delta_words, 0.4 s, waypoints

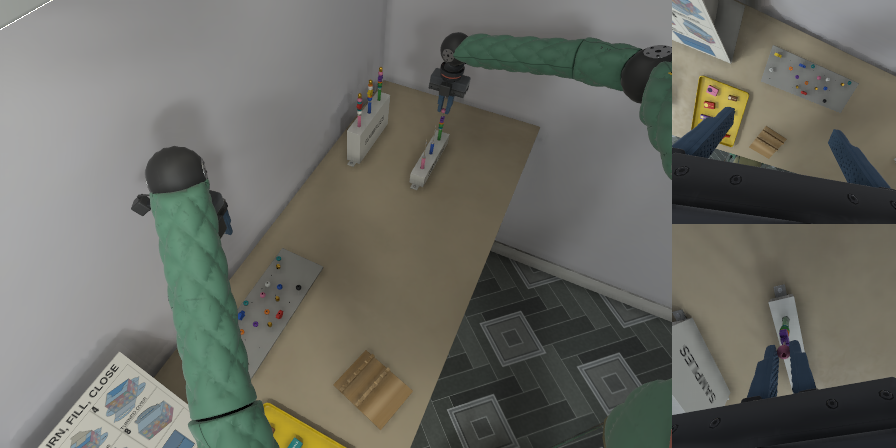R 322 950 1171, 0 100 0, 88 0 -47, 15. L -247 702 465, 0 100 0, 33 0 94, 110. Base. Camera 1123, -2 80 60, 100 2 0

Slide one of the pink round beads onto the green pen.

R right 1 down 12 away 1 close 2 L right 0 tipaway 0 B500500500
